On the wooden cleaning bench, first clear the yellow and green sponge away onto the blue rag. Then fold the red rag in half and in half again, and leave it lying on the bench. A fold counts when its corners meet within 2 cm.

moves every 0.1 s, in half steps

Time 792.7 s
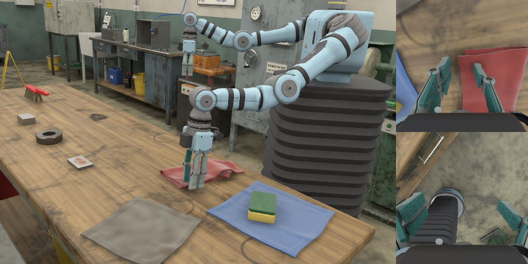C519 R494567634501600502503498600120e551528632 L502613467492599490444504583037e564550493

L493504508497500501478
L492502510
L492502510500500500490
L492500510500500500490
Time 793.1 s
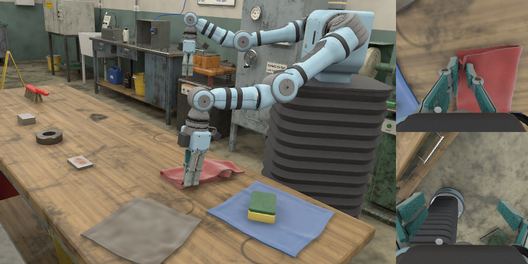C519 R495566634501600502503498600120e551528632 L501613469492599489445505583011e562549495

L493500508500500500495
L496500505
hold
hold
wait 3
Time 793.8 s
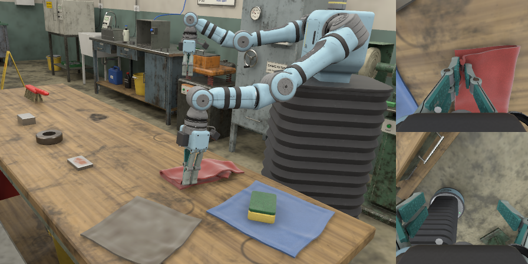C519 R495566634501600502503498600120e551528632 L500613470492599489444505583009e562548496

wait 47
L499496502
L497478501501502503500
L491462501504504508500
L481468500507508511500
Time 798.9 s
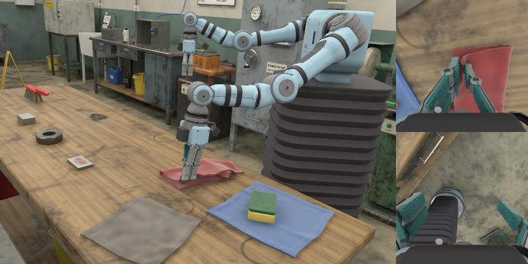C519 R494567634501600502503498600120e551528632 L499608470489599490446502584008e563549494

L473484499510510514500
L477510501509510511500
L487528500506506508527
L494522498
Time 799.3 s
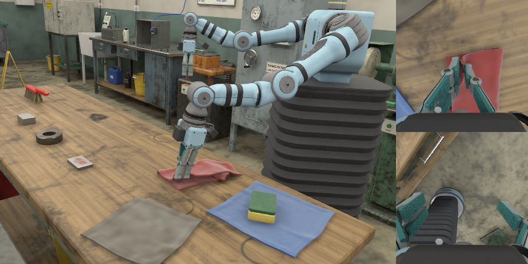C519 R495566634501600502503498600120e551528632 L494610470481598498451493587008e562547493

hold
hold
hold
hold
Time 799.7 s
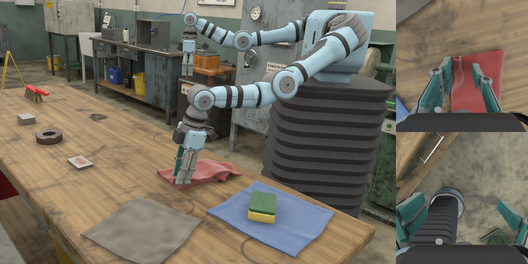C519 R495566634501600502503498600120e551528632 L494610470480598498451492587035e562547493

L503500497
L515498482
L523492468500500500505
L522466478
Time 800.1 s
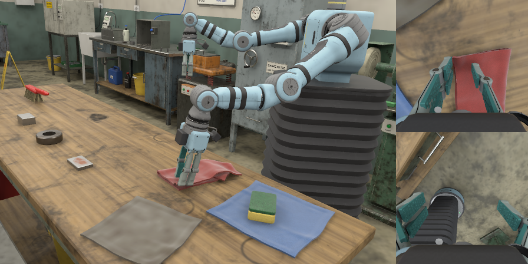C519 R494567634501600502503498600120e551528632 L496610468480598497451493587035e565548490

L516442497500500500510
L507432511
L501438517
L500462513
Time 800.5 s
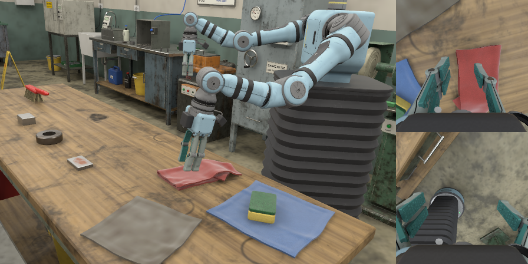C519 R495566634501600502503498600120e551528632 L499596467480598497451493587045e568550487

hold
hold
hold
L500498500
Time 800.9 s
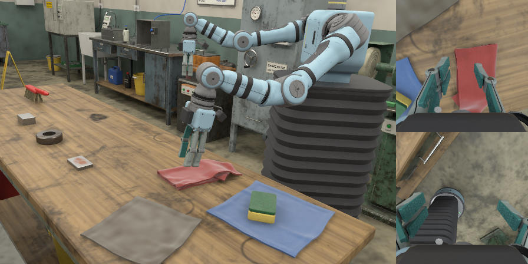C519 R494567634501600502503498600120e551528632 L499595468480598497451493587045e567549487

hold
L508498509502492501500
L521502520506476500500
L535504528510460501500
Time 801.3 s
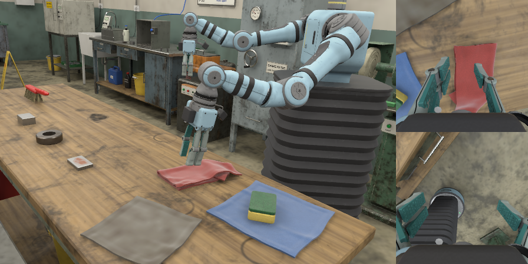C519 R494567634501600502503498600120e551528632 L501595470480598498444491583045e569551487

L546504534513448500500
L553504538515444499503
L554506541515442499503
L553508538517440499497
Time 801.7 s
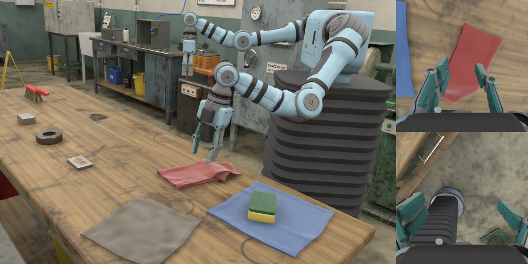C519 R495566634501600502503498600120e551528632 L512595478480598498416484552048e580559484

L553508538517440499500
L553508538516442497495
L552508540518442497500
L552508540517442499500
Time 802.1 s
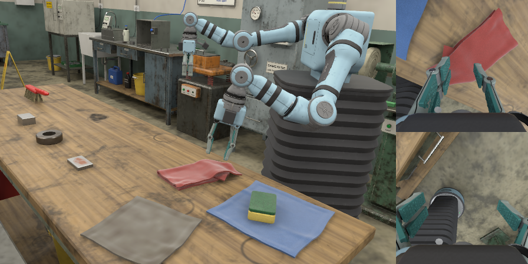C519 R495567634501600502503498600120e551528632 L523597487479598500402479507043e590564482

L551508536515442499500
L551508536516442497500
L546506534516448497500
L542504533513454498500
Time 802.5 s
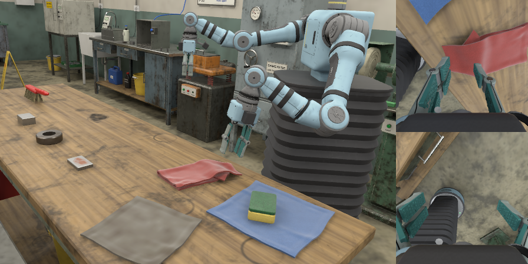C519 R495566634501600502503498600120e551528632 L533598494479598500407480469043e598567481

L534504530511462499500
L524504523509472499500
hold
hold
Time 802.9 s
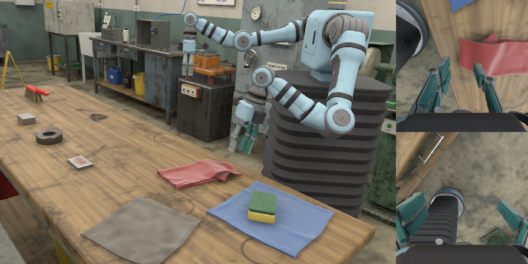C519 R495566634501600502503498600120e551528632 L540599499479598502418483445043e602568482

hold
hold
L498524499499500496500
L497548497498498493500
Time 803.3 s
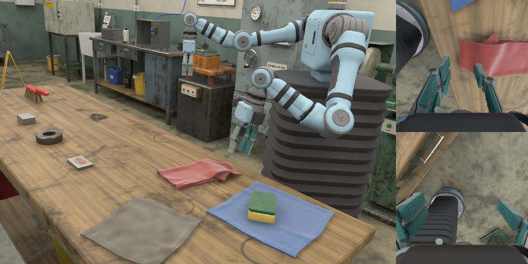C519 R495566634501600502503498600120e551528632 L539601499480598502418485445043e602569483

L497552497496498492500
L497546497496500492500
L497538497496500494500
L497530497497500497488
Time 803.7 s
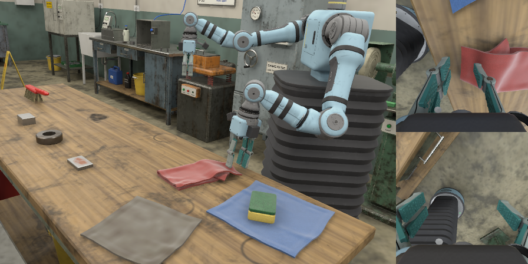C519 R494567634501600502503498600120e551528632 L538612498487599500417489445043e602573490

L493514496
L491504495500500500477
L489502494
L489502494499498502466
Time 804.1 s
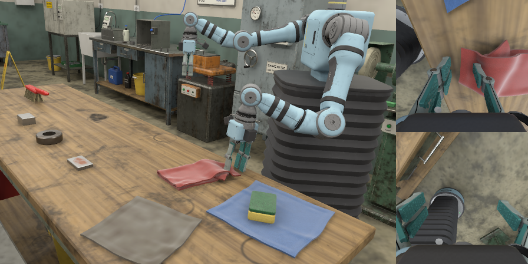C519 R495566634501600502503498600120e551528632 L536614497487599499417489445034e600573491

L490502492
L490500492
hold
hold
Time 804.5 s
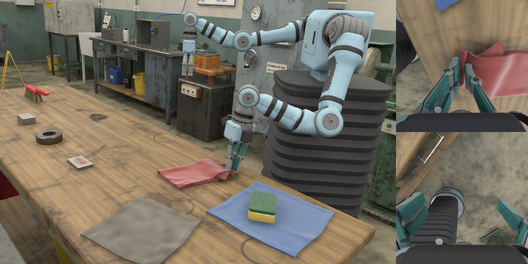C519 R494567634501600502503498600120e551528632 L534614496487599499418488445009e599573491

L500500500498502499495
hold
L500500500500500500500
hold
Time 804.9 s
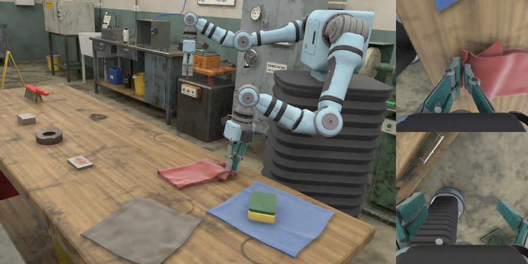C519 R495567634501600502503498600120e551528632 L534614496487599499417488445005e598573491

L499498497
L490482492
L477462486501500503500
L465448480501500504500
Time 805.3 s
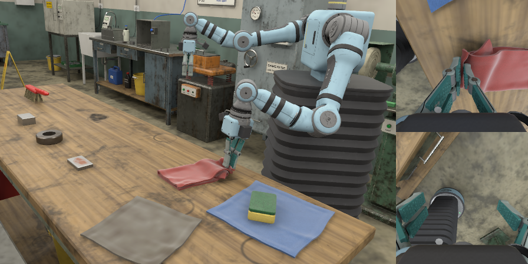C519 R495566634501600502503498600120e551528632 L531608494486599499417487445005e596571489

L454440472501500504500
L446438465500500506500
L439444461
L432460458496498505500
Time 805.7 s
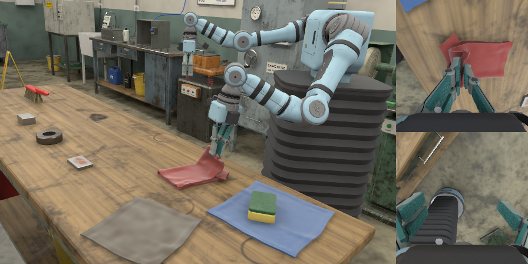C519 R495566634501600502503498600120e551528632 L518596486483599500418486445005e584563486

L426480456495498503500
L431506460493498502500
L437528467491500503500
L449540470491500503500
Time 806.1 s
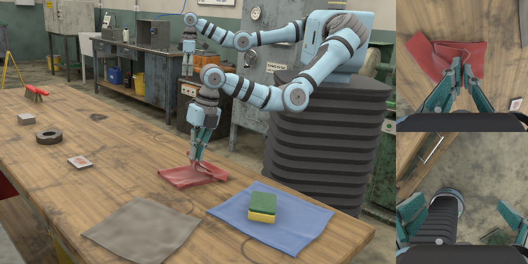C519 R494567634500600502503498600120e551528632 L505598479484599498418486445005e570555490

L463540477
L481526487
hold
L500500500497500501500
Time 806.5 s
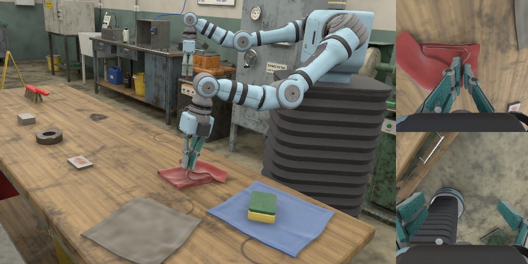C519 R494567634501600502503498600120e551528632 L500603475483598495418483445005e567553493

hold
hold
L489514494498500499500
L479528487
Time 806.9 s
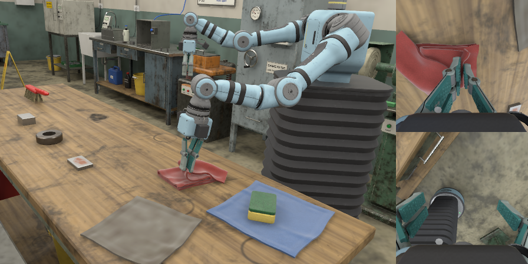C519 R495566634501600502503498600120e551528632 L498606475484599495418484445005e565552494

L477528488496498501500
L480520491495498503517
L487508494
L495498496497500501527
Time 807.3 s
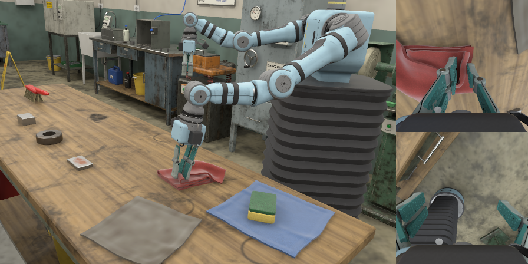C519 R494567634501600502503498600120e551528632 L494609473484598493418483445026e560546496

L497496497
L494498494499500504500
L481494487496500511500
L475482481492500516504
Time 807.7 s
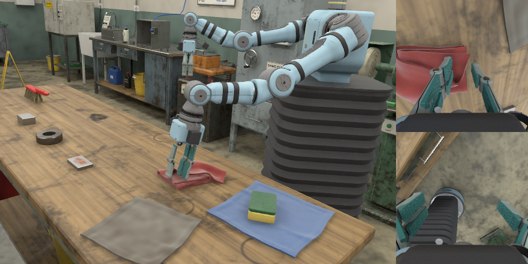C519 R495567634501600502503498600120e551528632 L492608471478597491419477446037e560546495

L492454487497500508500
L520430498506496494500
L552440509518486483500
L577468515528474480500
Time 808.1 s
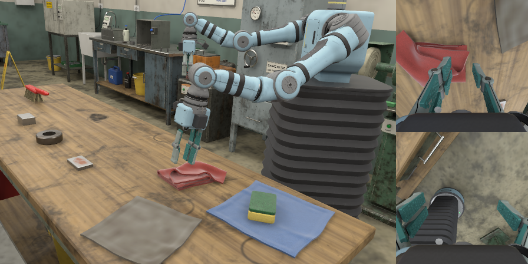C519 R494567634501600502503498600120e551528632 L498596471484599497423485438039e563547491

L585492518532468479500
L587506518534466480504
L586512520536466480500
L582512519535466482500
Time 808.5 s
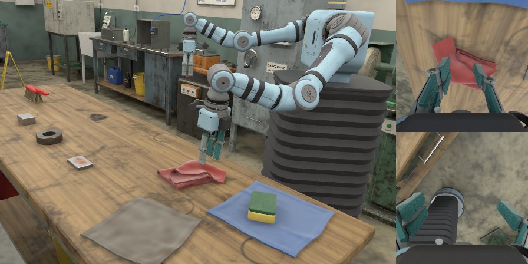C519 R495567634501600502503498600120e551528632 L516596475494598517441510420043e574552482

L572510518531470483496
L560506516527476484500
L535502508516486489500
L514500503
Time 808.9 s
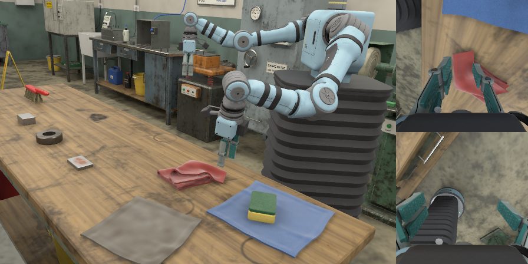C519 R495566634501600502503498600120e551528632 L527597478498595530455526415039e584553474

hold
hold
hold
hold
hold
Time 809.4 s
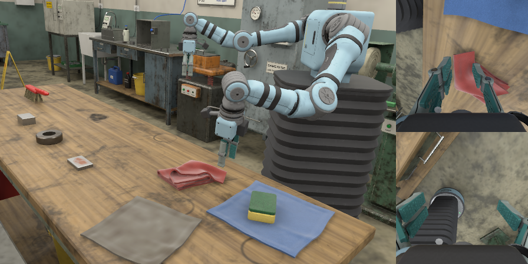C519 R495566634501600502503498600120e551528632 L527597478499595531455527415039e584553474

hold
L500502500
hold
hold
hold
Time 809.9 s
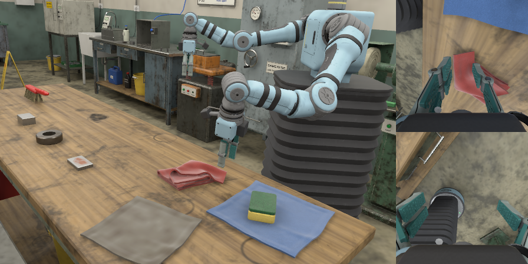C519 R494567634501600502503498600120e551528632 L527598478499595531455528415039e584553474

L491498497496520505500
L481498494491542508500
L473500491487554508500
L467500491484562510500
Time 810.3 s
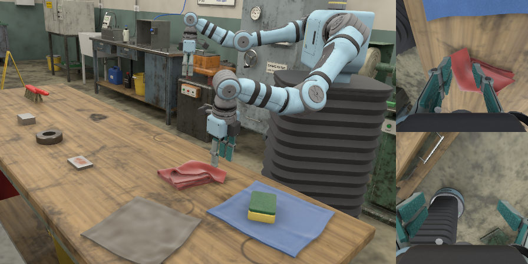C519 R495566634501600502503498600120e551528632 L522598476503597525429519433039e577552478

L465500491484564510500
L465498491484564511500
L466498489484566511500
L464498488482566511500
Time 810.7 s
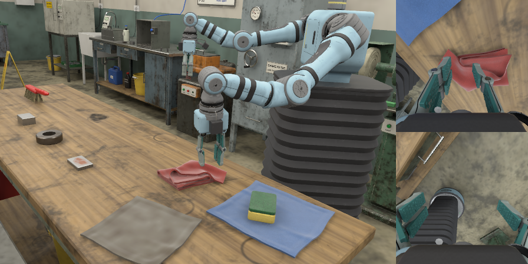C519 R495566634501600502503498600120e551528632 L515598473505599512404508474039e568549485

L463498490482566511500
L463498490484566511500
L463498490483568513500
L466498489483566513500
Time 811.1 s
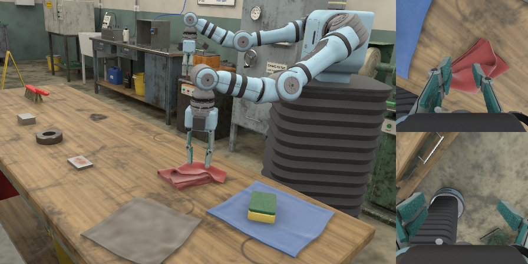C519 R494567634501600502503498600120e551528632 L508598471500600501402500518039e564547490

L466500489484566511500
L465500491484566511500
L465498491484564511500
L470498490486558510500
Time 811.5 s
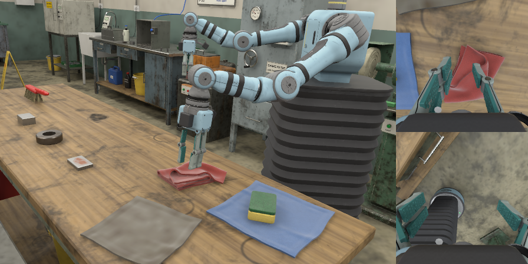C519 R495566634501600502503498600120e551528632 L499598468489599491426498567039e563547492

L473500493489552509500
L477500494489542509500
L486500497492526506500
hold
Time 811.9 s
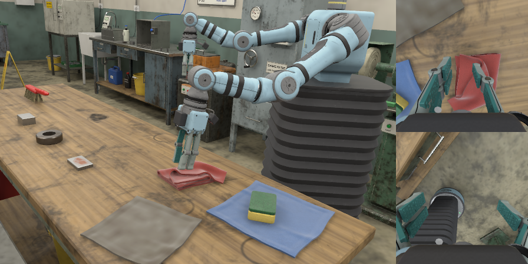C519 R495567634501600502503498600120e551528632 L495598467482598488445500584039e563547492

hold
L500520500
L502542501
L501546503503500499500
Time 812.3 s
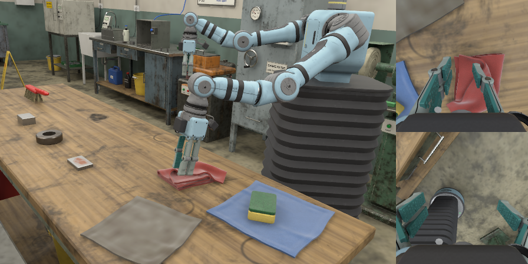C519 R495566634501600502503498600120e551528632 L495604467482598489445500584039e563548493

L500544500
L500538500
L502528501500498500490
L498516506
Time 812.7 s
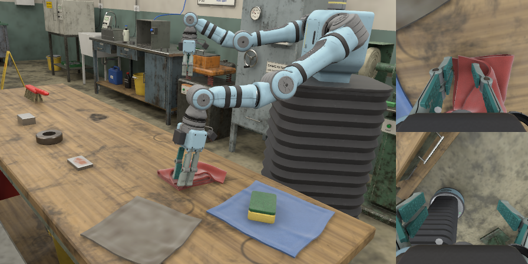C519 R494567634501600502503498600120e551528632 L495611467483598490445499583030e561547494

L493504508497500501482
L492498510
L492498510500500500490
L493500508500500500491
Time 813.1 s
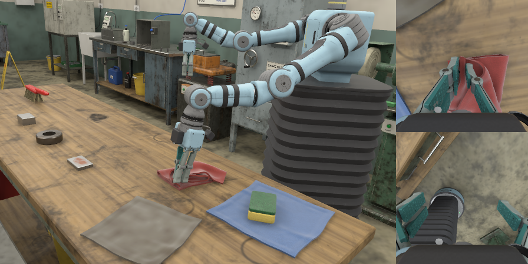C519 R495566634501600502503498600120e551528632 L493611470483598489445500583010e560546496

L496500507
L496500505
hold
hold
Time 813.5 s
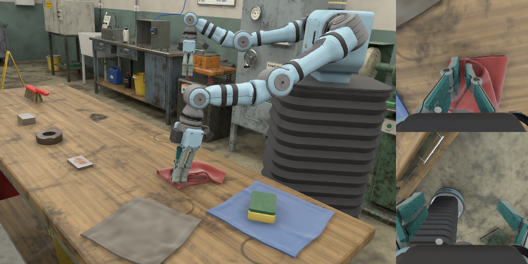C519 R495566634501600502503498600120e551528632 L493611470483598489445500583010e559546497

L500500500502500501495
L500500500500500500495
L500500500500500500500
hold
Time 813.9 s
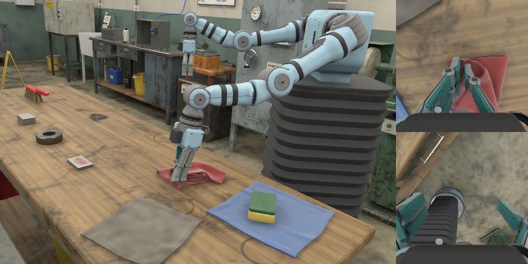C519 R495566634501600502503498600120e551528632 L493611470483598489445500583005e559545497

hold
L502500501500500500490
hold
L500500500
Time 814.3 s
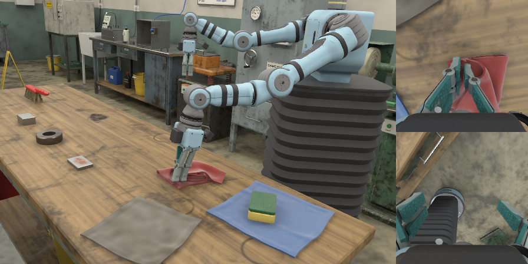C519 R495567634501600502503498600120e551528632 L493611470483598489445500584004e559546497

L500498500
L503484497501500503500
L509472492503500505500
L516478489509500505500
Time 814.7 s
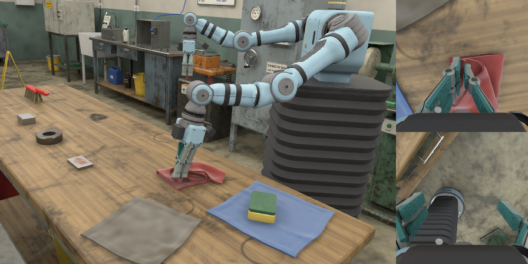C519 R494567634501600502503498600120e551528632 L494607469480598490445497584004e562548495

L519488487513500506500
L513506492511500506500
L506518496508500503528
L501514496
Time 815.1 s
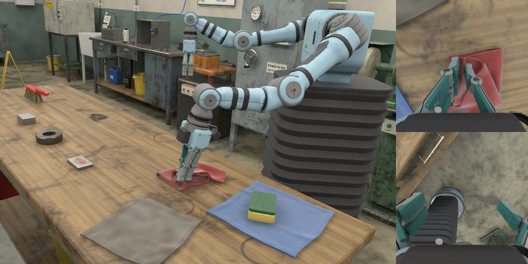C519 R495566633501600502503498600120e551528632 L496609468478597497445490583015e566550490

hold
hold
L503498499
L512496483
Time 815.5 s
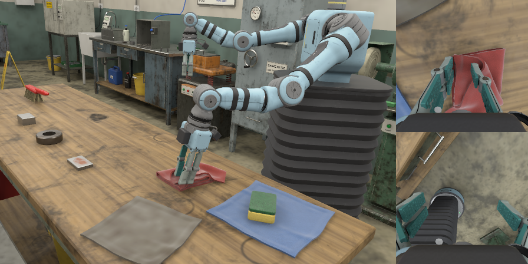C519 R494567634501600502503498600120e551528632 L496609468478597497445490583033e566550490

L522492472500500500504
L523470480
L520448496500500500507
L516440509
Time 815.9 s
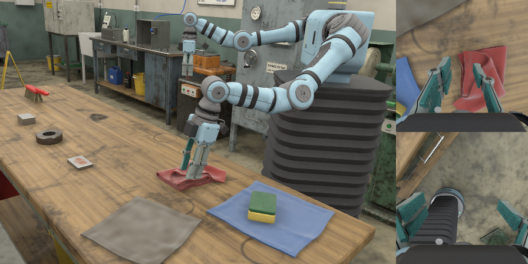C519 R495566633501600502503498600120e551528632 L501601464477597497445490583040e571552485

L511444516
L504466512
L501490504
hold
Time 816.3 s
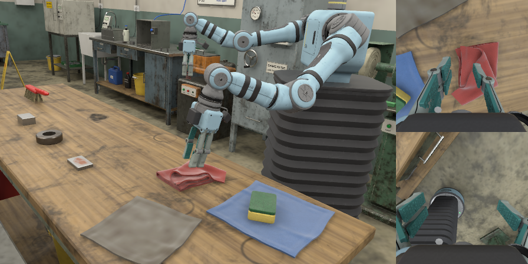C519 R495567634501600502503498600120e551528632 L502595466477597497445490583040e572552484

hold
L485518499497500497500
L472538501492500493500
L470540503488500492500
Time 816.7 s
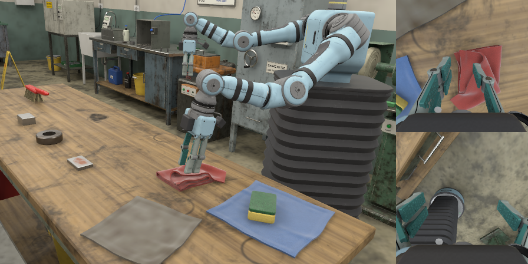C519 R495566633500600502503498600120e551528632 L499599466480598495445493583040e568550488

L472532503490500492500
L483518501493500496500
L496504501
hold
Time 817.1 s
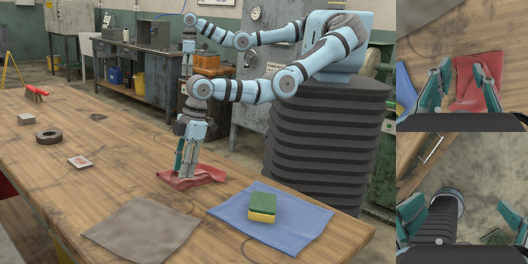C519 R494567634501600502503498600120e551528632 L495604466484598490445499584040e562546492

hold
L511488504500476500500
L522478509501450498503
L530478510505434497500
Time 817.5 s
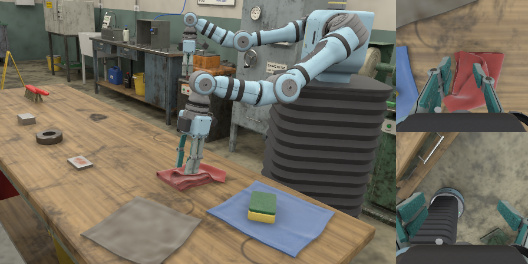C519 R494567634501600502503498600120e551528632 L499601467487598487426499567040e564549492

L534482511508426494500
L537488510513426492500
L539492511518424491503
L539498511518424489503
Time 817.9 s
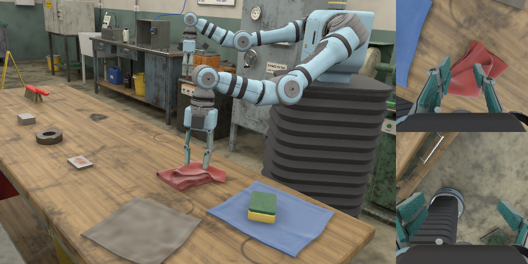C519 R495566634501600502503498600120e551528632 L507598470498600493401499517043e565550491

L539502511521426488497
L540500513523424489500
L538500513522426490500
L538502513522426490500
